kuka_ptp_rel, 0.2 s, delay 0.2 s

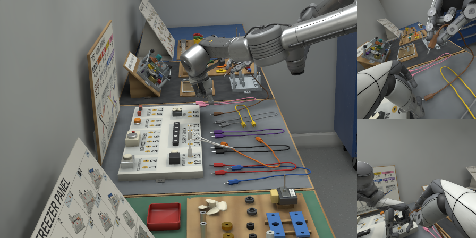R joints 18 63 -65 131 -42 -72 146, 535 -234 163, 71 40 -57, 68 -61 42, 0, tips 17 40 134, 17 62 136, 7 49 68, -11 46 60. L joints 74 9 -76 61 104 -49 -22, 615 -196 52, -27 -5 -96, -17 99 0, 13, tips 16 -30 122, 18 -71 124, 7 -47 80, -11 -44 71. Torso joints 803. Base. Camera 664 1831 734, 3 -94 -34, -100 -2 -5

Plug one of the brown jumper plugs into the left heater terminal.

L: PTP_REL {A1 -0.05, A2 0.08, A3 -0.03, A4 0.23, A5 -0.08, A6 0.18, A7 0.03}
L: GRIP(12.9)
